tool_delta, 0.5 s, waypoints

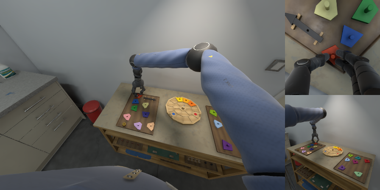R -41 669 690, 0 100 0, -94 0 -34, 17, tips 0 -21 177, 15 19 178, -15 19 178. Base. Camera 708, 0 70 71, 100 0 0

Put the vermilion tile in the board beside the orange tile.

R500500504500500500493t500505500i500494500m500495500 B500500500
